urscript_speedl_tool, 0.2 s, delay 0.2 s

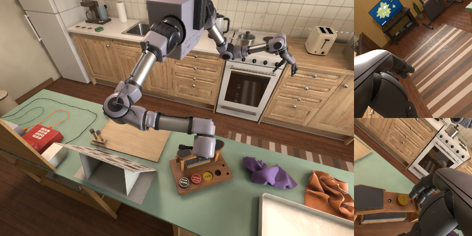R 100 679 433, 0 100 0, 27 0 96, 64, tips 15 7 124, 24 86 126, 5 86 125, -11 40 66, -27 37 59. L 729 636 1042, 0 100 0, -89 0 46, 96, tips 15 12 123, 26 -105 124, 5 -106 125, -16 -106 122, -40 -102 103. Base. Camera 892, -1 72 69, 100 1 0

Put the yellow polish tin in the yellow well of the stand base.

speedl(in_tool([-0.008, 0.090, -0.001, 0.01, 0.00, -0.23]), a=5) # right
rq_move(84) # right
set_thumb([0.000, 0.000, 0.000]) # right
set_index([0.000, 0.000, 0.000]) # right
set_middle([0.000, 0.000, 0.000]) # right
set_ring([0.000, 0.000, 0.000]) # right
set_little([0.000, 0.000, 0.000]) # right
speedl(in_tool([0.000, 0.000, 0.000, 0.00, 0.00, 0.00]), a=5) # left
rq_move(0) # left
set_thumb([0.000, 0.000, 0.000]) # left
set_index([0.000, 0.000, 0.000]) # left
set_middle([0.000, 0.000, 0.000]) # left
set_ring([0.000, 0.000, 0.000]) # left
set_little([0.000, 0.000, 0.000]) # left
set_base([0.000, 0.000, 0.00])
